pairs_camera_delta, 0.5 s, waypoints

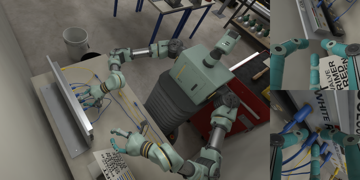R -294 61 886, -84 44 31, -53 -78 -33, 27, tips 0 -22 147, 17 10 146, -19 12 147. L -86 198 685, -81 -15 57, 59 -14 80, 26, tips 0 21 146, 19 -10 146, -18 -11 147. Base. Camera 1018, 20 -53 -83

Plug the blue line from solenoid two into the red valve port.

R: position x=+14 y=-3 z=+19 rotation rx=-14.2 ry=-22.8 rz=-1.5 grip=+5 thumb thumb_x=+0 thumb_y=+0 thumb_z=+0 index index_x=+4 index_y=+1 index_z=+1 middle middle_x=+0 middle_y=+0 middle_z=+0 | L: position x=+0 y=+0 z=+0 grip=+1 thumb thumb_x=+0 thumb_y=+0 thumb_z=+0 index index_x=+0 index_y=+0 index_z=+0 middle middle_x=-1 middle_y=+0 middle_z=+0 | base forward=+0 left=+0 turn_left=+0.0
